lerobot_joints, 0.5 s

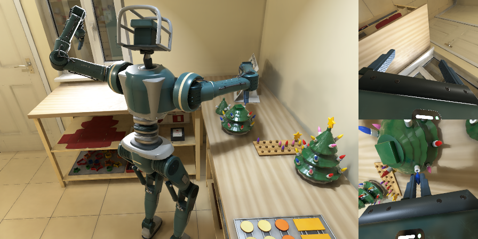R joints 90 39 -95 64 -91 105 -104, 524 -335 160, -29 -19 -94, 73 60 -34, 11. L joints 63 140 -24 102 88 -108 -32, 83 632 538, 5 64 -77, -2 77 64, 110. Torso joints 427. Base. Camera -808 -734 835, 71 49 -51, 54 -84 -5
{"right_j1.pos": 89.8, "right_j2.pos": 38.5, "right_j3.pos": -95.1, "right_j4.pos": 64.1, "right_j5.pos": -90.6, "right_j6.pos": 105.0, "right_j7.pos": -104.0, "right_grip.pos": 10, "left_j1.pos": 62.5, "left_j2.pos": 140.5, "left_j3.pos": -23.8, "left_j4.pos": 101.9, "left_j5.pos": 87.7, "left_j6.pos": -108.3, "left_j7.pos": -32.1, "left_grip.pos": 100, "t1.pos": 427.1, "forward.pos": 0.0, "left.pos": 0.0, "turn_left.pos": 0.0}

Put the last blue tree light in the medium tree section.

{"right_j1.pos": 88.2, "right_j2.pos": 39.7, "right_j3.pos": -95.4, "right_j4.pos": 66.6, "right_j5.pos": -90.9, "right_j6.pos": 103.3, "right_j7.pos": -102.5, "right_grip.pos": 8, "left_j1.pos": 62.5, "left_j2.pos": 140.5, "left_j3.pos": -23.8, "left_j4.pos": 101.9, "left_j5.pos": 87.7, "left_j6.pos": -108.3, "left_j7.pos": -32.1, "left_grip.pos": 100, "t1.pos": 427.1, "forward.pos": -0.1, "left.pos": 0.0, "turn_left.pos": 0.0}
